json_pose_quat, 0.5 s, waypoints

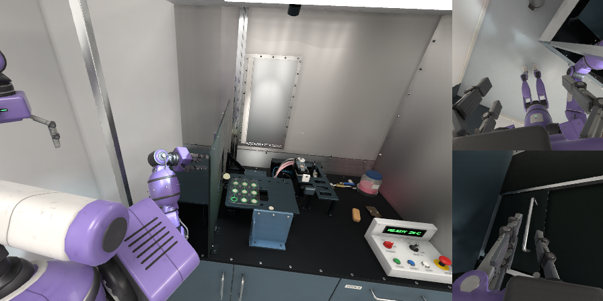R 506 -626 343, 2 -93 -37, -35 -36 87, 34. L 488 -25 584, 0 0 -100, 0 -100 0, 128. Camera -249 -136 891, 67 -57 -48, -63 -78 5
{"right": {"position": [0.506, -0.626, 0.343], "rotation": [0.549, 0.816, -0.143, 0.109], "gripper": 0.034}, "left": {"position": [0.488, -0.025, 0.584], "rotation": [0.001, 1.000, 0.001, 0.000], "gripper": 0.128}}

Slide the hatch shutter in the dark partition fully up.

{"right": {"position": [0.507, -0.673, 0.325], "rotation": [0.550, 0.816, -0.144, 0.107], "gripper": 0.032}}
